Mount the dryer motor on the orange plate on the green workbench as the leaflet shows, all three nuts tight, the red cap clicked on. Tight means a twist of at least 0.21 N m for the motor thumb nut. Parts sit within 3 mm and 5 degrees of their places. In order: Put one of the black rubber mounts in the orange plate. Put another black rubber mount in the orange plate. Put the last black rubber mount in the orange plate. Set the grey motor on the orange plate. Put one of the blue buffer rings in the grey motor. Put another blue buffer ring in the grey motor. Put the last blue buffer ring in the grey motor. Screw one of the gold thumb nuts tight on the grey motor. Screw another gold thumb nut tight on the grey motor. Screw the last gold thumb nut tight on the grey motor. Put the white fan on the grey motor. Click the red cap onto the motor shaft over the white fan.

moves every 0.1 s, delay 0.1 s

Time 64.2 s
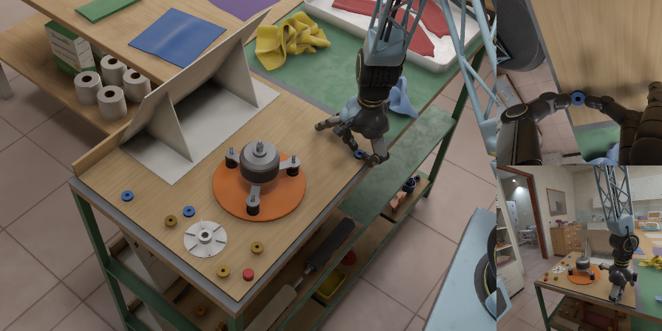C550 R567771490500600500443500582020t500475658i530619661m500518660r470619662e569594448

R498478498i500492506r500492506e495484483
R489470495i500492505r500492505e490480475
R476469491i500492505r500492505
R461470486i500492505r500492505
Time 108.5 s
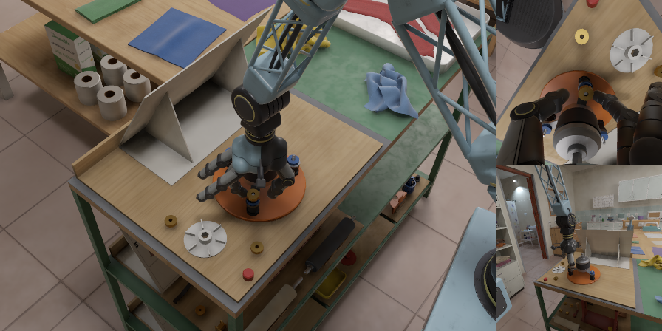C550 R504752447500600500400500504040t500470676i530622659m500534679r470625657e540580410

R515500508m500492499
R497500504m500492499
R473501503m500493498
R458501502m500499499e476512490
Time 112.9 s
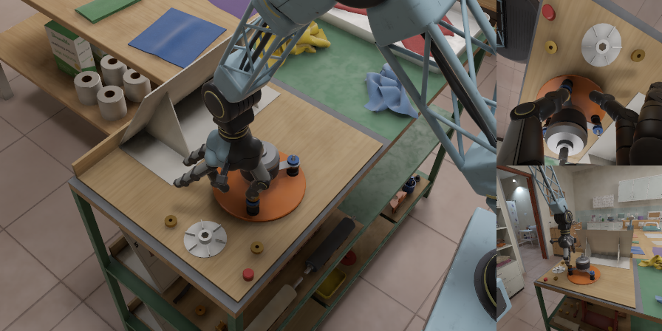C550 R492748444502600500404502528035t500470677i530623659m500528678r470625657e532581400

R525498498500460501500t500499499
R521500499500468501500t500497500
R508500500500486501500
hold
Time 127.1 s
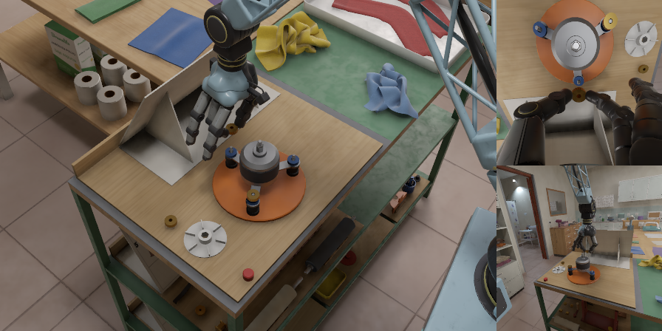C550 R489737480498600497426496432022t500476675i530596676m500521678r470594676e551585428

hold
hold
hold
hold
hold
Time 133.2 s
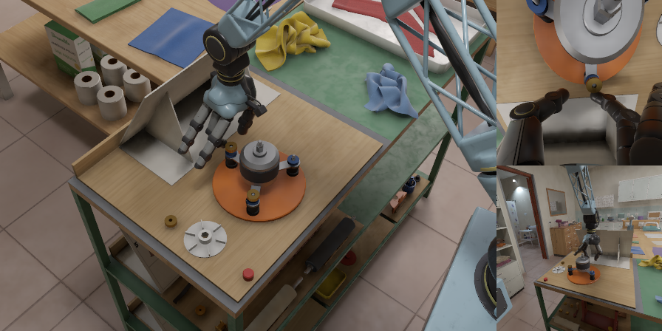C550 R487752487500600499426500433035t500469676i530625657m500528677r470625657e544596435

R468499472m500500501
R490499486m500504501
R512500499
R523500500m500503501e509492499
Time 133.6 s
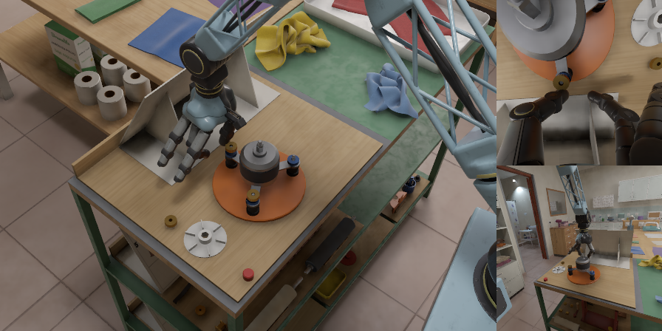C550 R478752479500600500426500432033t500470676i530625657m500526677r470625657e538596430

R525500492
R518500482
R510501478
R500501477t500506499
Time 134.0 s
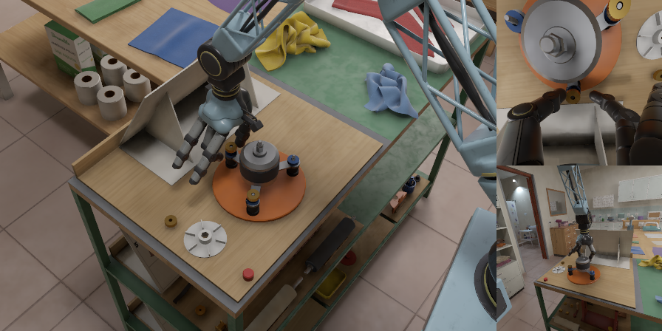C550 R487752475500600500426500432041t500464677i530625657m500529678r470625657e542593429

R494500480t500507499
R505499498t500508499
R519499517t500508499
R520500518t500505499
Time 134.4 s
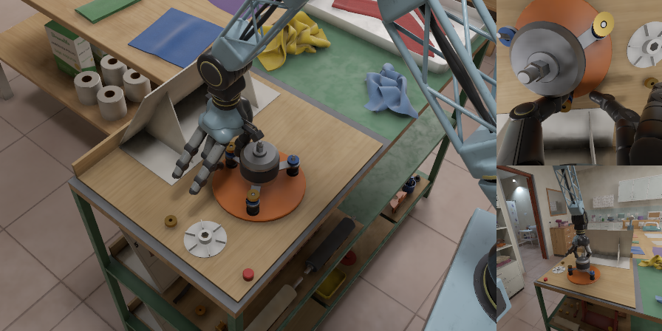C550 R488752471500600500426500432035t500470676i530625657m500529678r470625657e541590426

R509500507t500500499
Rt500498500
hold
R501500501t500498501
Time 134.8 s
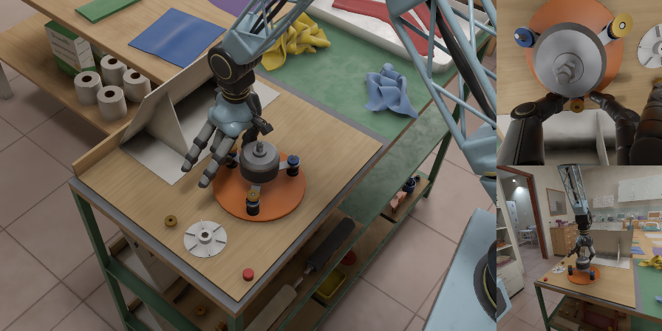C550 R491752474500600500426500432034t500471675i530625657m500529678r470625657e544590429

hold
hold
R513501513t500499500
R523503523
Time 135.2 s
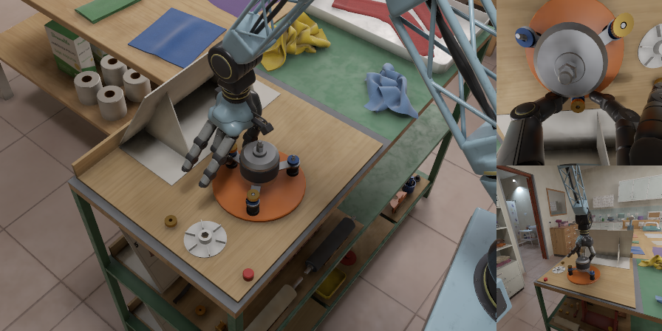C550 R492752475500600500426500432035t500470676i530625657m500529678r470625657e544590429

R512503516
R491501501
R479499499501500500500
R479498507
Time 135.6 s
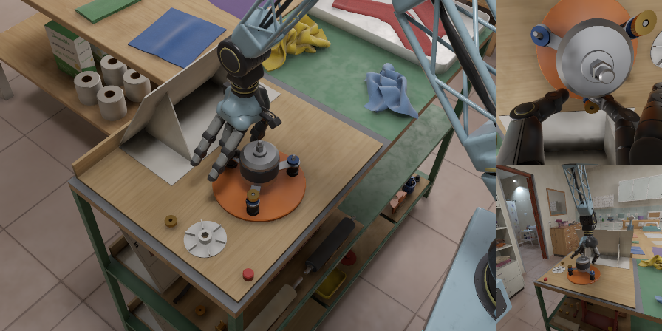C550 R495753479500600499427500432034t500469676i530625657m500527678r470625657e547592432

R484499516
R491500520
R500500521m500492498
R505499519m500490498
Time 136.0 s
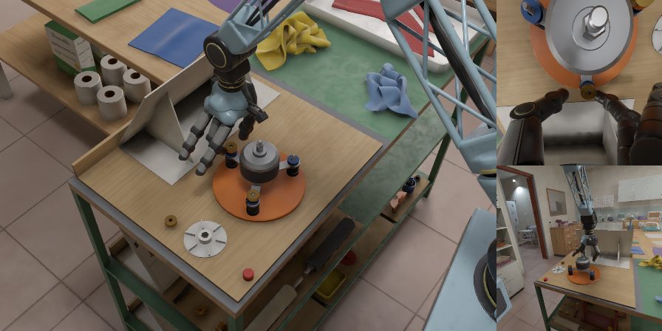C550 R489753485500600500427500432043t500469676i530625657m500536680r470625657e544595433

R494499503m500487497
R478500485m500487497
R467500473m500491498
R469501472m500499500
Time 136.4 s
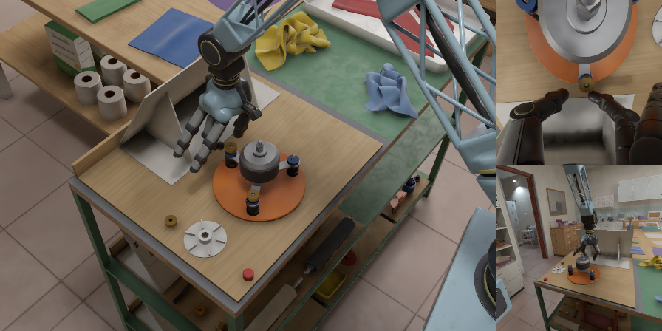C550 R484753484500600500426500432032t500469676i530625657m500525677r470625657e543597434

R491501486m500504501
R512500499
R523500500m500504501
R523500493
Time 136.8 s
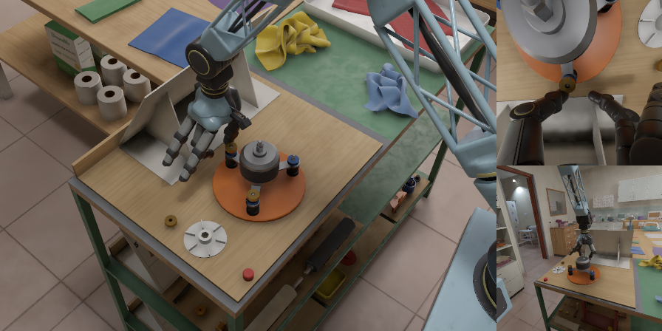C550 R482753480500600501427500432035t500469676i530625657m500527678r470625657e539596431

R515499485
R509499480t500503499
R500499477
R494499480t500506499
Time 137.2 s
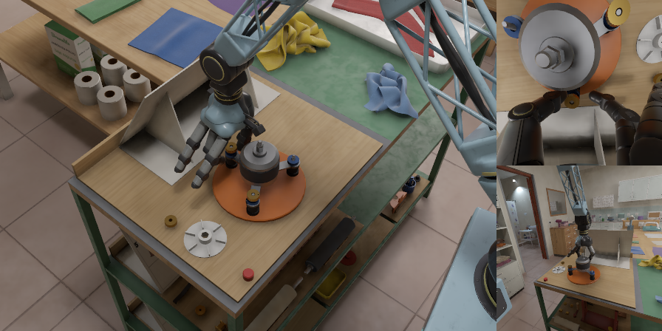C550 R488753474500600500426500432039t500466677i530625657m500528678r470625657e542592429

R504499499e500498498
R520500520t500507498
R531501531
R529501528t500501500
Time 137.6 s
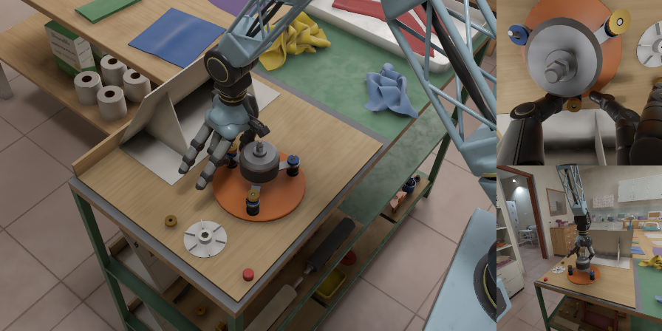C550 R492753476500600500426500432034t500471675i530625657m500528678r470625657e543591428

R509500513t500498501
R490500501
R481500501m500497499
R479498508
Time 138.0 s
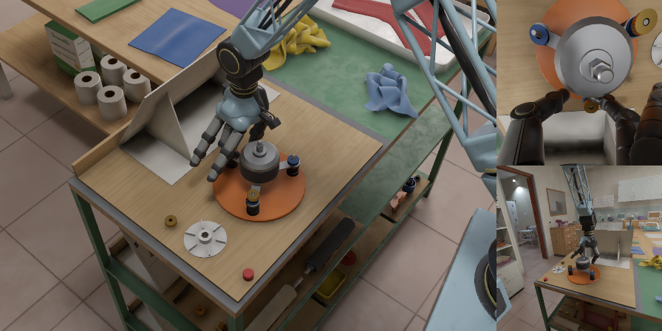C550 R495753479500600499427500432035t500470676i530625657m500529678r470625657e546592432

R484499516
R491500519m500493499
R500500520m500490499
R504499518m500489498
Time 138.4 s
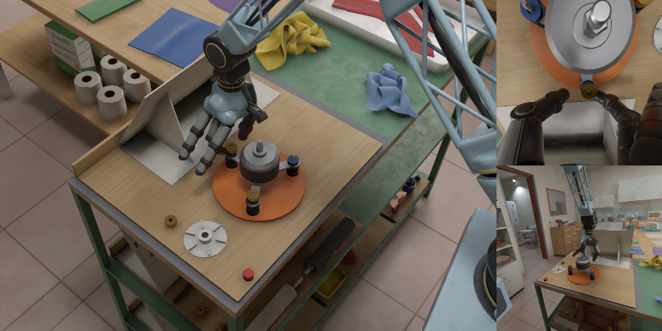C550 R489753485500600500427500432042t500470676i530625657m500536679r470625657e544595434

R494500503m500487498
R479501484m500489497
R468500472
R470500472m500502500
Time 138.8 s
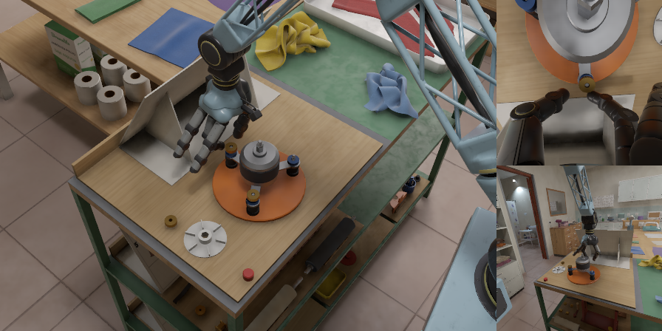C550 R484753484500600500426500432030t500470676i530625657m500523677r470625657e542597434

R490499486m500505501
R511499500
R522499500m500504501
R524499492
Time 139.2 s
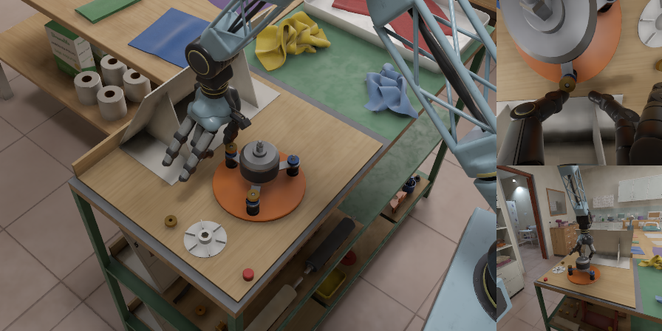C550 R481753480500600501426500432034t500469676i530625657m500527677r470625657e539596431

R517499483
R510499478t500502499
R501499477
R496499480t500505498
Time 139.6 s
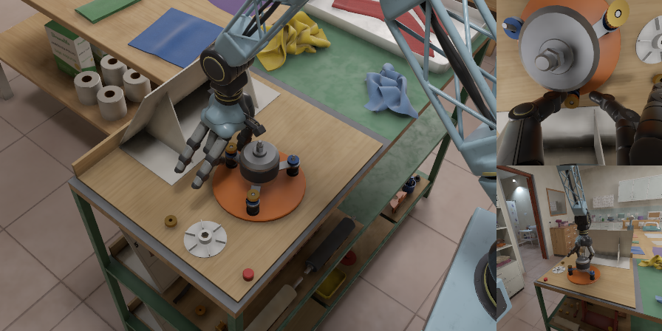C550 R488753473500600500426500432039t500466677i530625657m500528678r470625657e542592429

R506499499
R520500517t500505499
R521500519t500501500
Rt500499501
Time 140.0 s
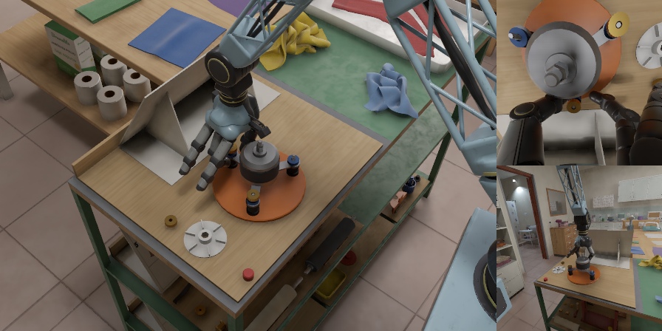C550 R492753474500600500426500432034t500471675i530625657m500529678r470625657e543591428

hold
hold
Rt500499500
hold
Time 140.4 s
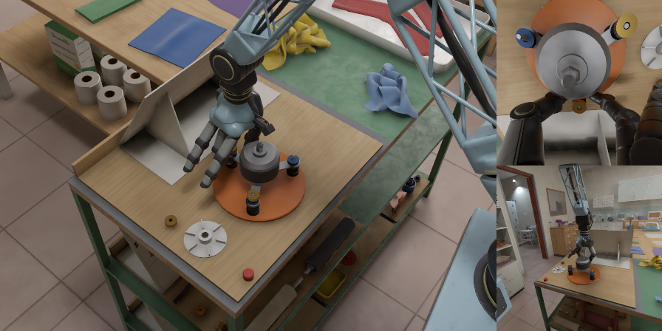C550 R493753475500600500426500432035t500470676i530625657m500529678r470625657e545591430

hold
R511500512e504501504
R519501521
R507501514
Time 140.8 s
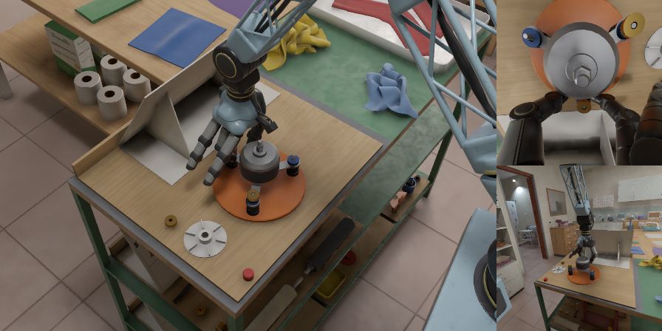C550 R495753478500600500426500432036t500469676i530625657m500529678r470625657e545591430

R489501501
R479500500
R478499507
R485500516
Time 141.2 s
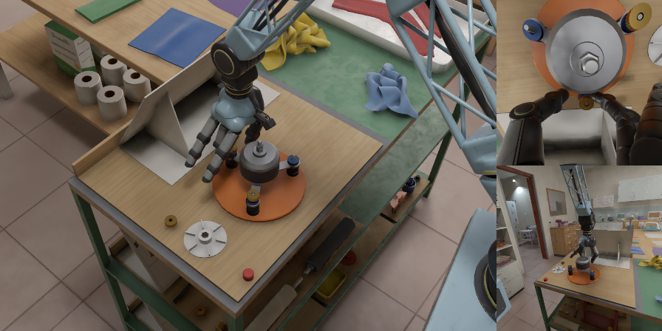C550 R492753480500600500427500432039t500469676i530625657m500532679r470625657e545593432

R493500519m500496499
R501500521m500494499
R504500519m500491499
R493500503m500489498
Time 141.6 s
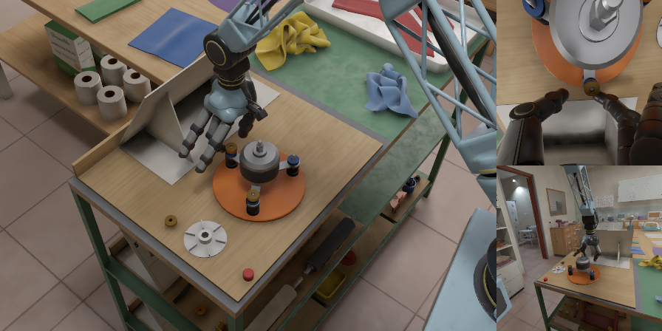C550 R489753487500600500426500432042t500469676i530625657m500535679r470625657e544596435

R478499483m500490498
R467499471m500495499
R470500471m500501500
R490501486m500503501
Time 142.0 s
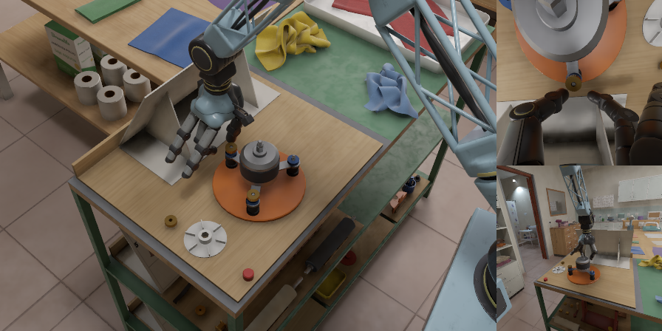C550 R480753480500600500426500432032t500469676i530625657m500524677r470625657e540597432

R511500500m500504501
R523500501t500501500
R525500493
R517499486
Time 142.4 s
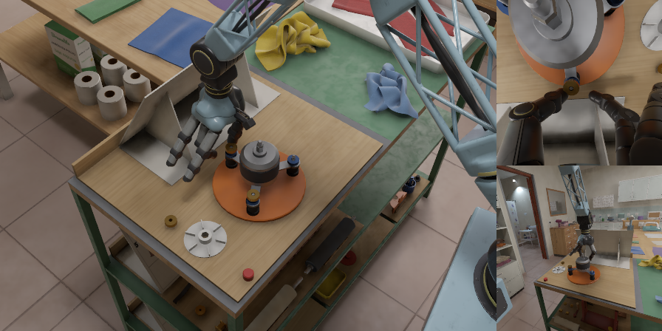C550 R484753479500600500427500432037t500467676i530625657m500528678r470625657e540596431

R511499485
R511501494
R511500504499498500500
R506492506500489500500
